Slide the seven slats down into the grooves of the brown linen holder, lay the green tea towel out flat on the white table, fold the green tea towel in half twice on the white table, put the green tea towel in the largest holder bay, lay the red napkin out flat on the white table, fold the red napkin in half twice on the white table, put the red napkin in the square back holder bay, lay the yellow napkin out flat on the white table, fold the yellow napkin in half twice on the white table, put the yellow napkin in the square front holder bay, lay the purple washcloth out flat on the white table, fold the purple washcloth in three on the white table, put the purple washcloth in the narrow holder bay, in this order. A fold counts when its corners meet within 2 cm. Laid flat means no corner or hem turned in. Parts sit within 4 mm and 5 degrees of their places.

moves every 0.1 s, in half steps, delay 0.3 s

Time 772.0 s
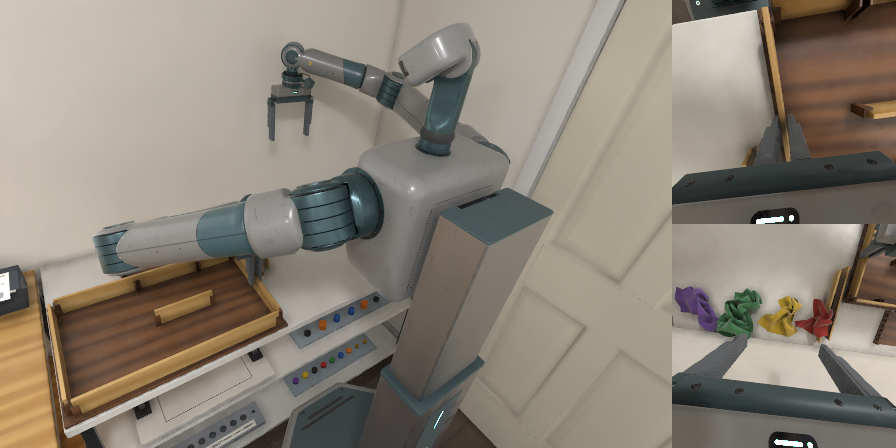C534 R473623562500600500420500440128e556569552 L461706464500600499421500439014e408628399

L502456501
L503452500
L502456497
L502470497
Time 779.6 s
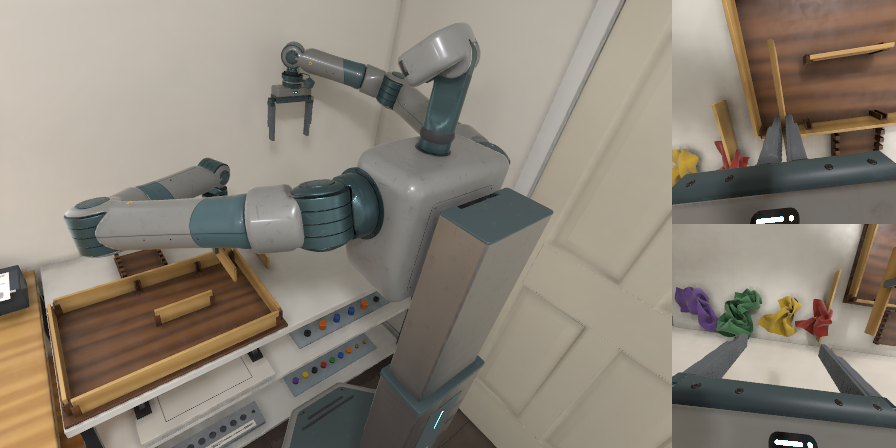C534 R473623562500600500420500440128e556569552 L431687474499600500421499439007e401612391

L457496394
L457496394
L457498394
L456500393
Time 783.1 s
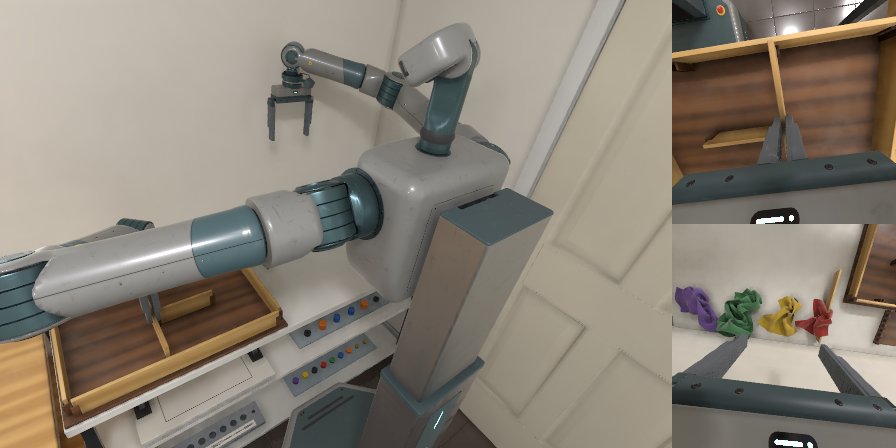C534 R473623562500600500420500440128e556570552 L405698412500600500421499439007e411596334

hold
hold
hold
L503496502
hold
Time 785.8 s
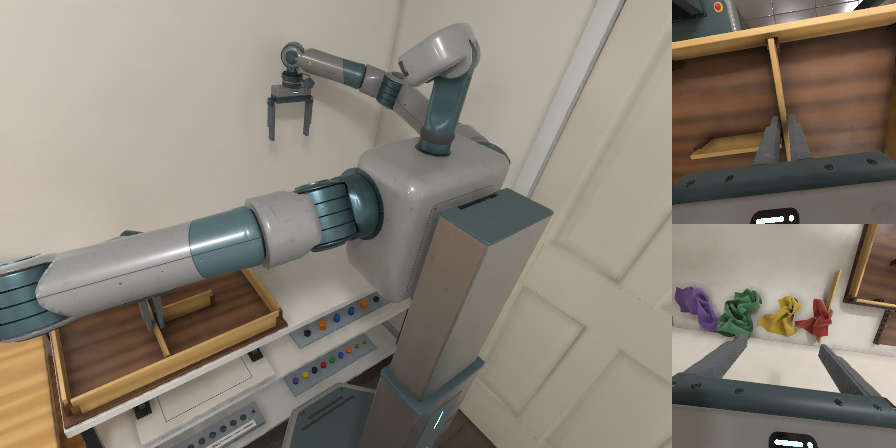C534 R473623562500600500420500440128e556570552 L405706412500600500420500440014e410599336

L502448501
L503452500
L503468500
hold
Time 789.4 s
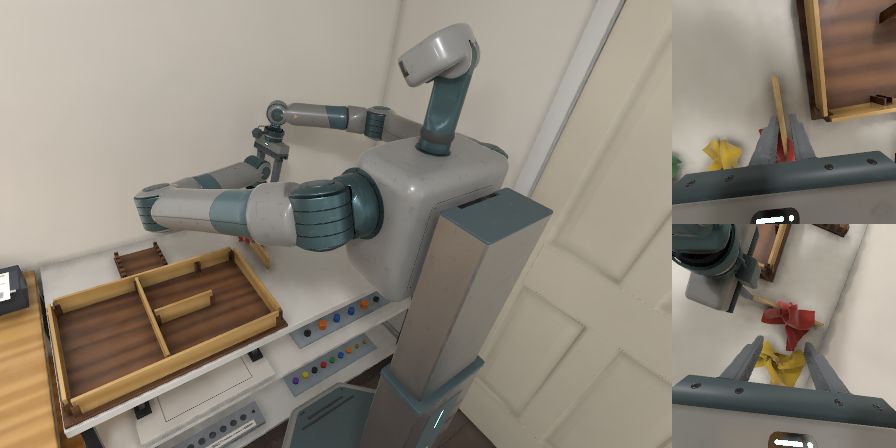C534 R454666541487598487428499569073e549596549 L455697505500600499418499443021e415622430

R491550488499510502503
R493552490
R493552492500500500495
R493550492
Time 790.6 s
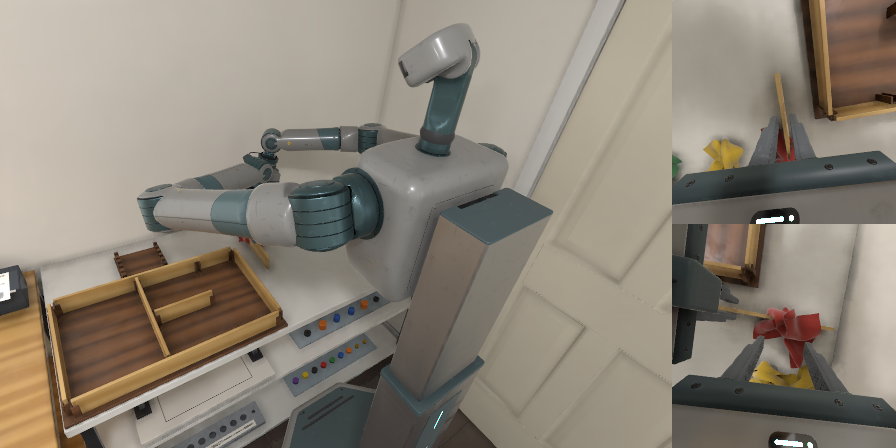C534 R449687537484598487439500579070e545609545 L456698506500600499418500443021e416623431

hold
hold
R505496496
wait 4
R500506497 L501514498
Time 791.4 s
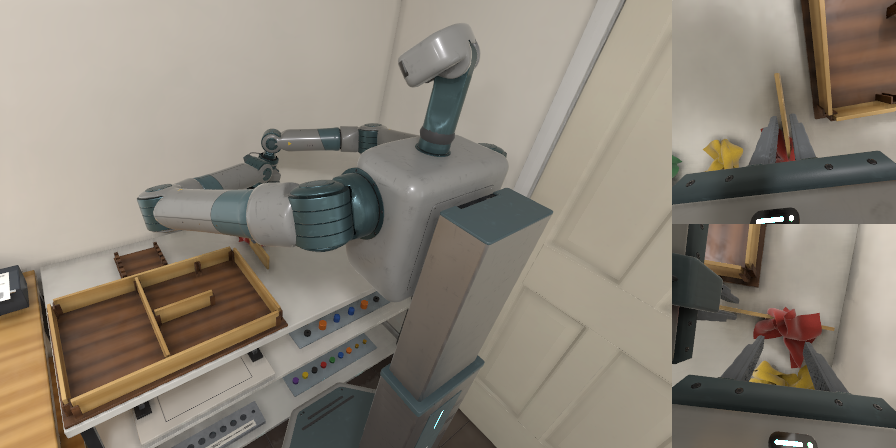C534 R449687536484598488439500579070e545609545 L455698506500600499418500443021e416623431

R498516493 L503532500
R494524491 L504548498502500501500
R493526490 L504550498502500501496
R493526490 L504540498
R494522491 L503524500
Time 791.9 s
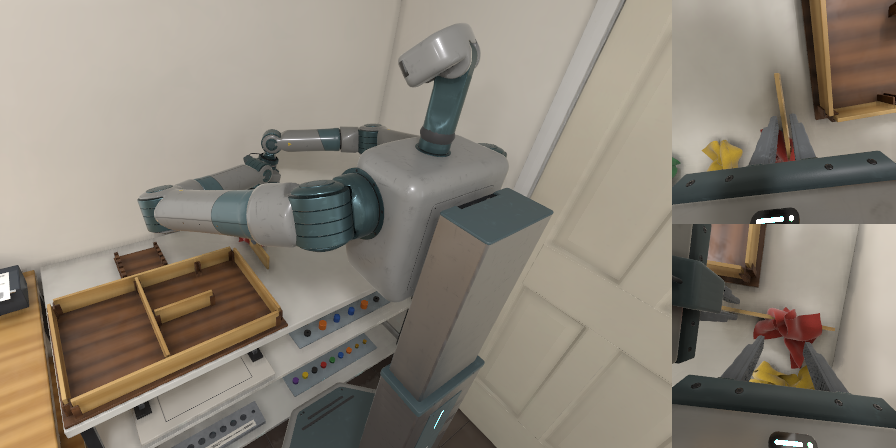C534 R449688536484598488439500579070e545610544 L456700506500600499418500443021e416624431

R498516493 L503512500
hold
hold
L503498500500500500494
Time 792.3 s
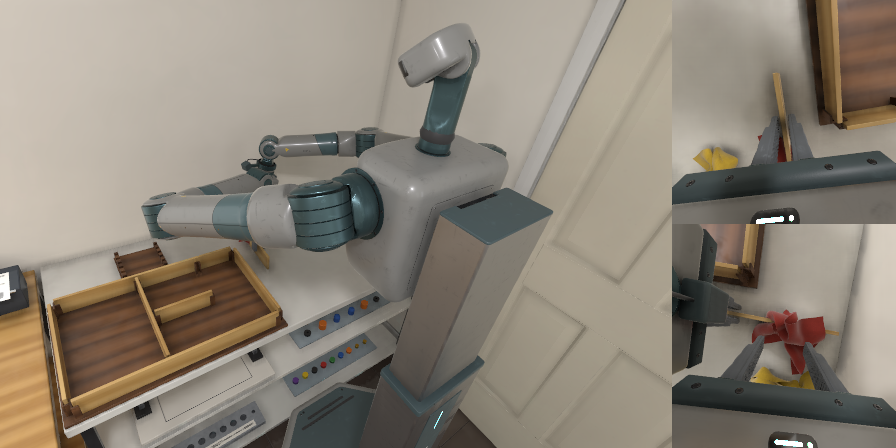C534 R448693535484598487439500579070e543612542 L456707506500600500418500443017e418628431

hold
L501498498500500500489
L501498498
hold
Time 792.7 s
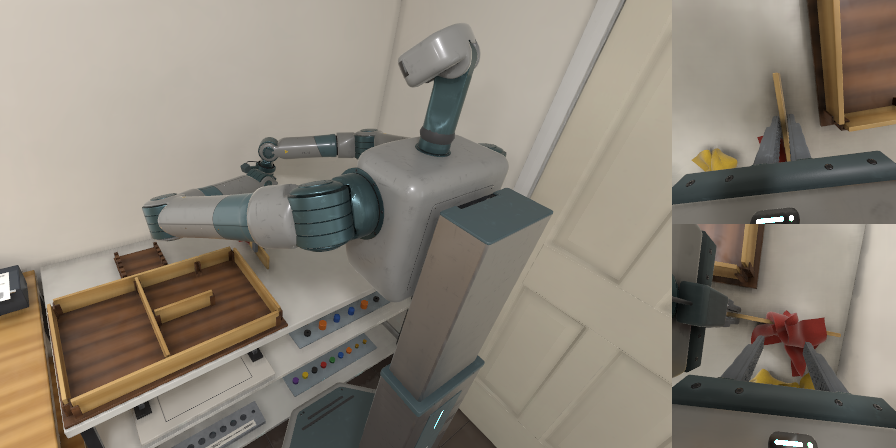C534 R447694534484598488439500579070e543613542 L456708506500600500418500443011e418628431

hold
hold
hold
hold
L502498497
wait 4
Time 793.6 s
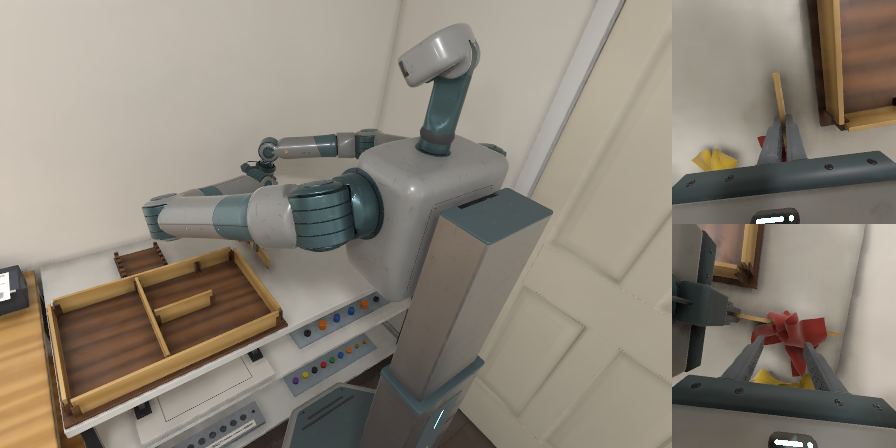C534 R447694534484598488439500579070e543613542 L456708506500600500418500443007e418628430

R500510497
R495524496
R494536495
R492540494500500500497
R494538495
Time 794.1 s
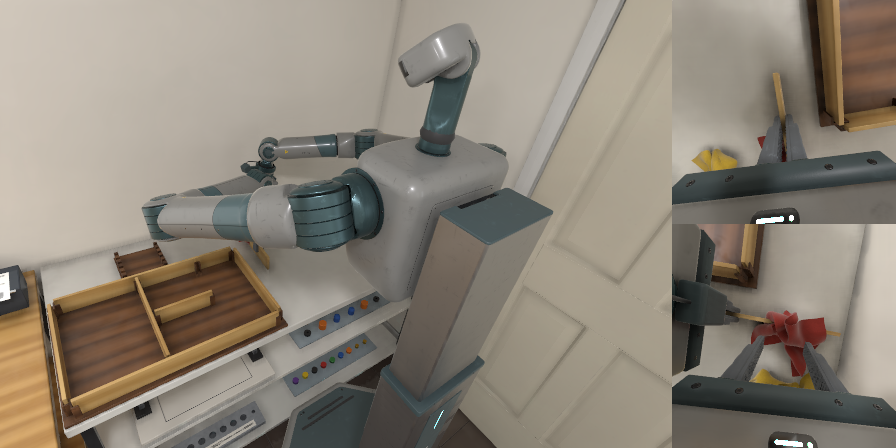C534 R447694534484598488439500579070e543613542 L456708506500600500418500443007e418628430

R495534494
R498522496
hold
hold
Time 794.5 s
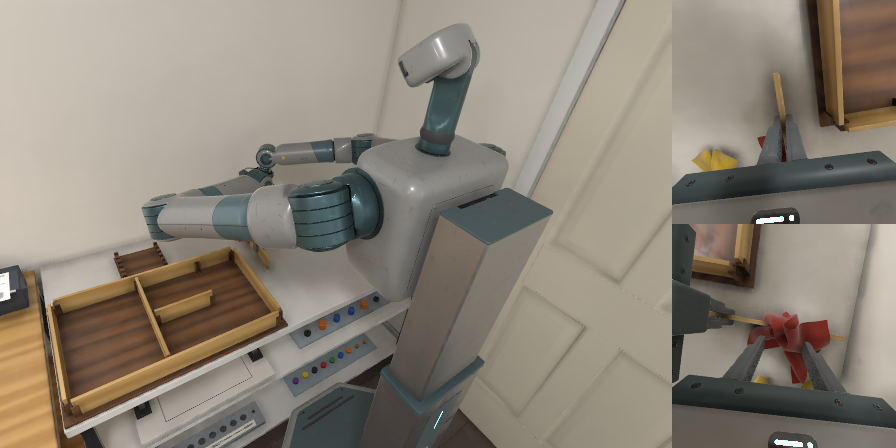C534 R446701533484598487439500579067e540617539 L456708506500600500418500443007e418628430

R503498500500500500490
R503498500500500500490
R503498500500500500497
hold
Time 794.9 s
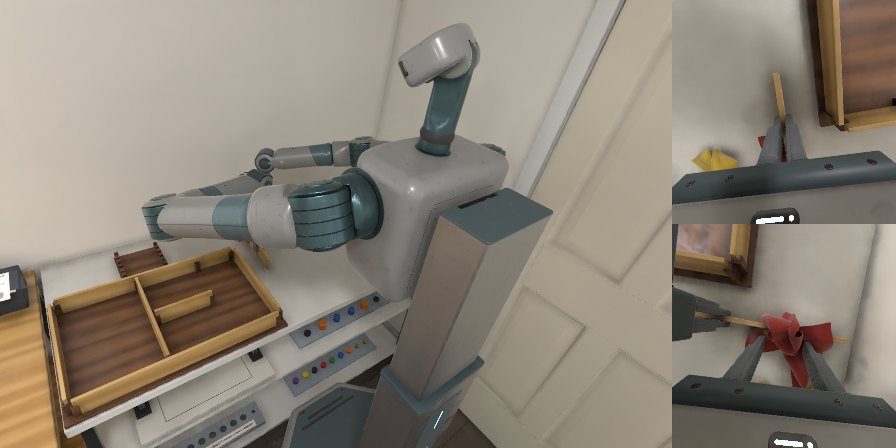C534 R445704533484598487439500579067e539619538 L456708506500600500418500443007e418628430

R504496498500500500490
hold
R504496498502500501497
R501498498
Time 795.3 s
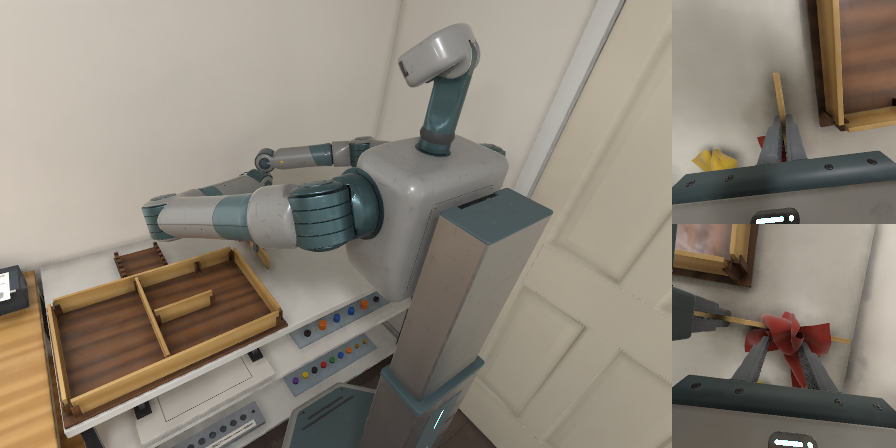C534 R445704533484598487439501579054e539619537 L456708506500600500418500443007e418628430

hold
R503498500
hold
R503498500500500500490
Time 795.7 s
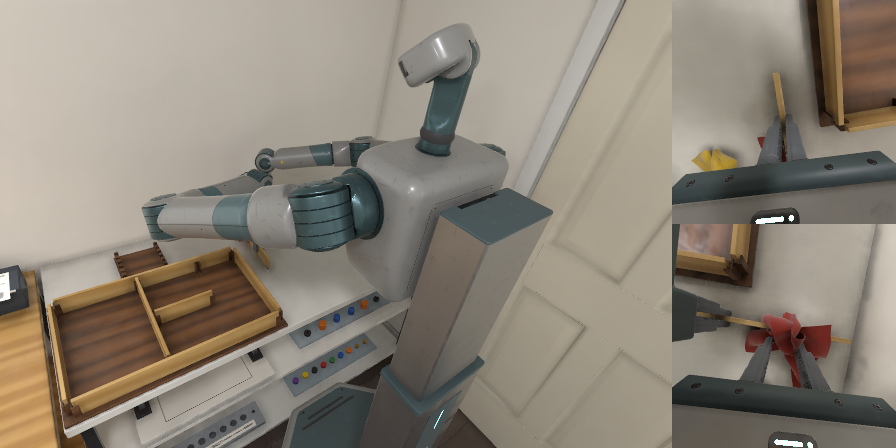C534 R445704533484598488439500579041e539619538 L456708506500600500418500443007e418628430

hold
R503498500500500500497
hold
R504498498500500500490
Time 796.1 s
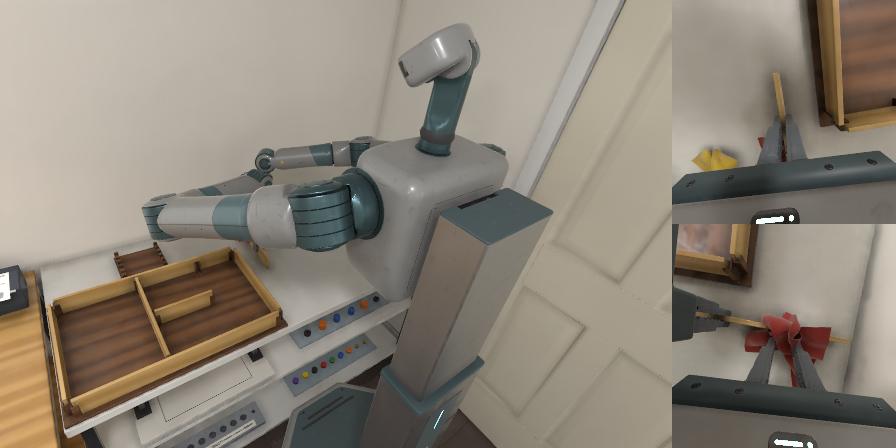C534 R445704533484598488439500579031e539619538 L456708506500600500418500443007e418628430

hold
hold
hold
hold
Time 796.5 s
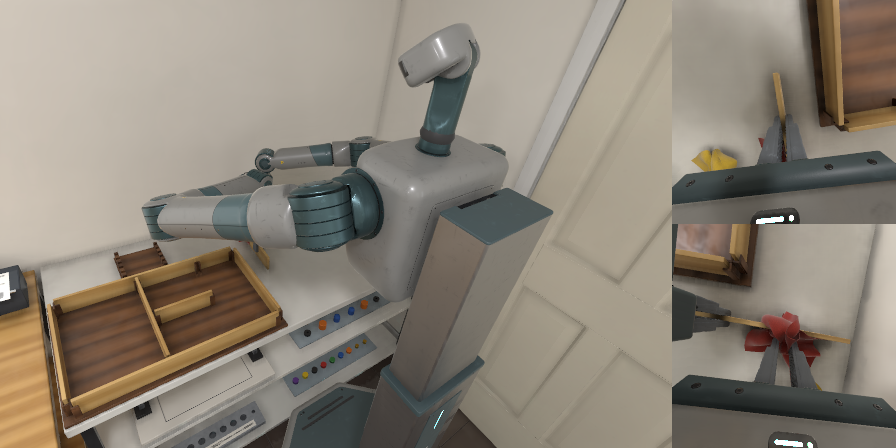C534 R445704533484598488439500579018e539619538 L456708506500600500418500443007e418628430

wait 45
R501496498499500502491
hold
R501498498500500500497
R503498500500500500500
hold
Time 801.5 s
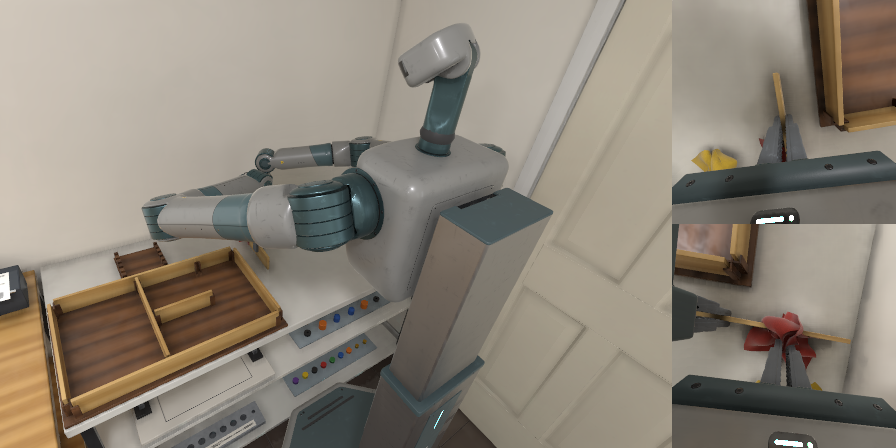C534 R445704533484598488439500579008e539619538 L456708506500600500418500443007e418628430

hold
hold
hold
hold
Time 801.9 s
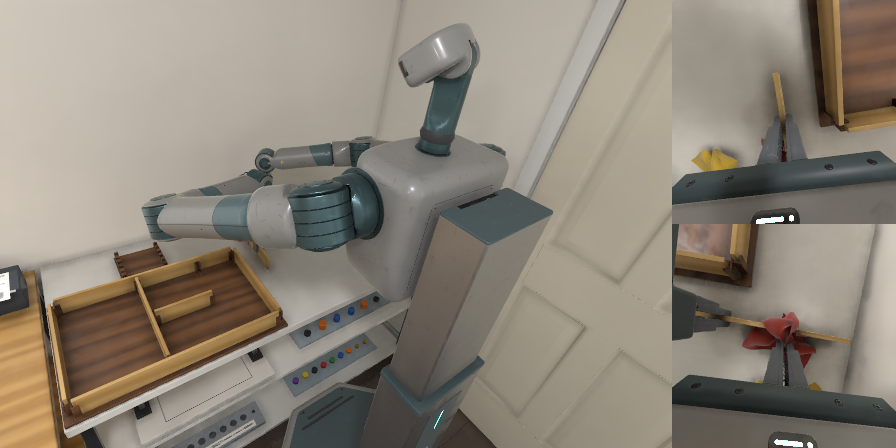C534 R445704533484598487439500579004e539619538 L456708506500600500418500443007e418628430

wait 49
R501492498
R501486498
R500476497
R500468497
R498460496
R498458496
R498456496
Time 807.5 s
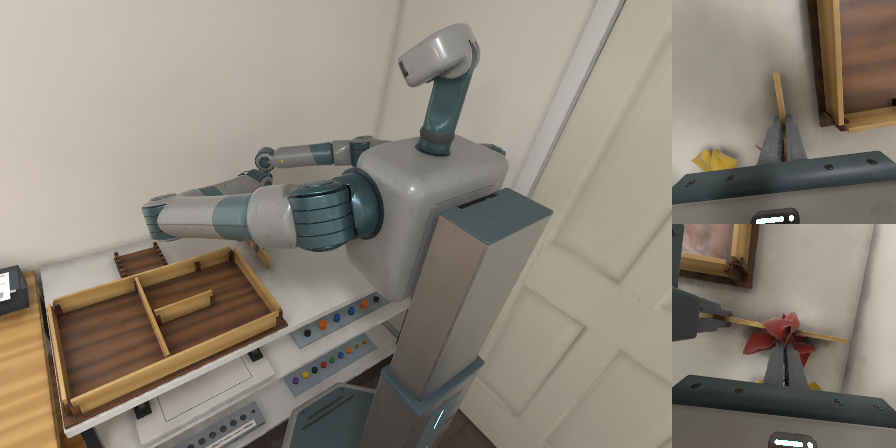C534 R445703533484598487439500579004e539618538 L456708506500600500418500443007e418628430

R500458497
R500464497
R500474497
R501484498
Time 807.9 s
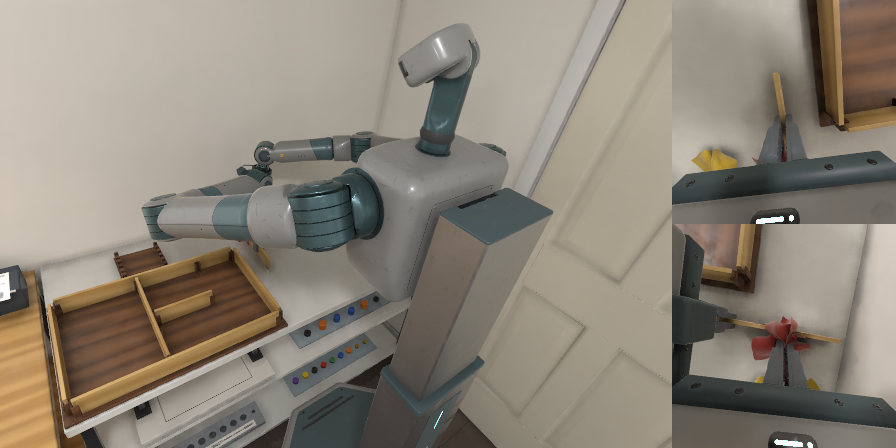C534 R444697533484598488439500579004e539614539 L456708506500600500418500443007e418628430

hold
hold
hold
hold
